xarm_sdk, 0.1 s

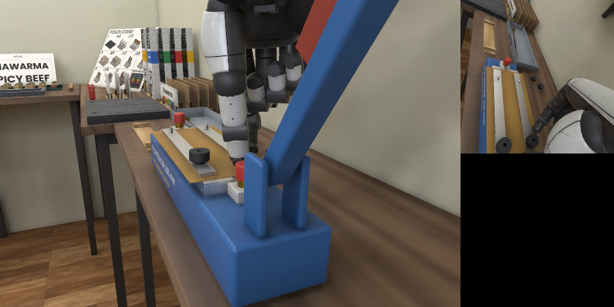R 571 -168 101, 1 -1 -100, 61 79 0, 18, tips 22 39 177, 22 94 178, 9 62 106, -14 57 94, -31 55 85. Base. Camera 411 -507 205, 37 88 -31, 92 -39 0
arm.set_servo_cartesian([571.0, -167.9, 101.2, -179.9, 1.0, 142.3])
arm.set_gripper_position(112)
arm.move_thumb(21.6, 38.7, 177.0)
arm.move_index(21.6, 94.0, 178.0)
arm.move_middle(9.0, 62.0, 105.7)
arm.move_ring(-14.0, 57.3, 93.6)
arm.move_little(-30.5, 55.1, 84.6)
base.move(0.0, 0.0, 0.0)

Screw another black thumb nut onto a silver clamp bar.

arm.set_servo_cartesian([572.0, -167.1, 100.9, -180.0, -0.2, 153.9])
arm.move_thumb(21.6, 38.6, 176.5)
arm.move_index(21.8, 93.9, 177.9)
arm.move_middle(8.9, 62.3, 105.9)
arm.move_ring(-14.0, 57.3, 93.1)
arm.move_little(-30.3, 55.6, 84.3)
base.move(0.0, -0.1, 0.0)
